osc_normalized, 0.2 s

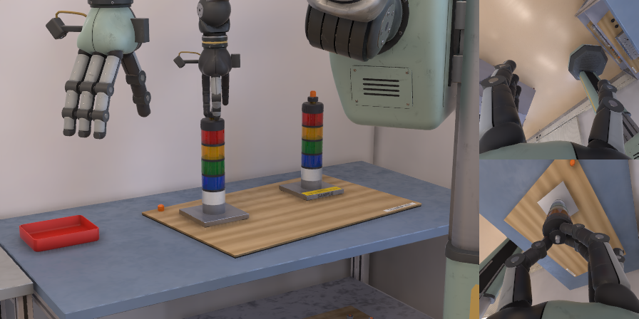R 544 -310 269, -1 0 -100, 44 -90 0, 17, tips 0 -20 145, 23 11 146, 0 15 147, -23 95 136. L 338 446 406, 0 0 -100, 0 -100 0, 126, tips 0 76 145, 23 -74 147, 0 -74 147, -23 -74 147. Base. Camera -246 1357 608, 39 -89 -24, -92 -40 0

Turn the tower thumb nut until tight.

[-0.005, 0.014, 0.000, -0.003, 0.003, -0.425, 0.97, 0.000, 0.026, -0.010, 0.000, -0.024, -0.007, 0.000, -0.019, -0.006, 0.000, -0.025, 0.010, 0.000, 0.000, 0.000, 0.000, 0.000, 0.000, -1.00, 0.000, 0.000, 0.000, 0.000, 0.000, 0.000, 0.000, 0.000, 0.000, 0.000, 0.000, 0.000, 0.000, 0.000, 0.000]
